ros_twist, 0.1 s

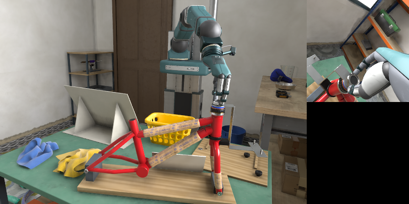R 756 352 1069, 0 0 -100, 90 43 0, 16, tips 12 24 124, 18 65 125, 6 44 70. Base. Camera 1446 432 1234, -89 -39 -26, -40 91 2

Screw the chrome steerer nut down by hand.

twist: {linear: {x: 0.000, y: 0.000, z: 0.000}, angular: {x: 0.00, y: 0.00, z: 0.00}}
gripper: {position: 0.001}
thumb: {thumb_x: -0.028, thumb_y: -0.163, thumb_z: 0.039}
index: {index_x: -0.016, index_y: 0.157, index_z: 0.041}
middle: {middle_x: 0.000, middle_y: 0.000, middle_z: 0.000}
cmd_vel: {linear: {x: 0.000, y: 0.000}, angular: {z: 0.00}}
